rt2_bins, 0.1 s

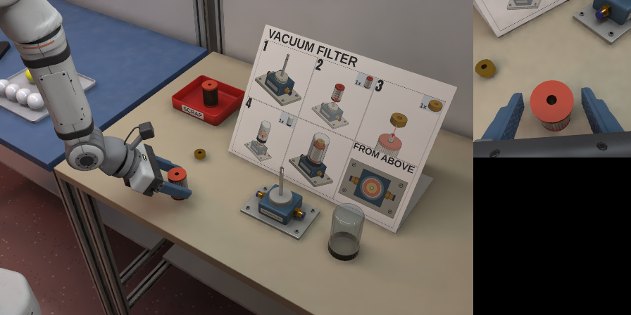R 497 -231 36, 44 -60 -67, -81 -59 0, 66. Base. Camera -204 -594 799, 71 24 -67, 29 -96 -3

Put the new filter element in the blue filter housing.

0 128 128 128 128 128 128 184 128 128 128
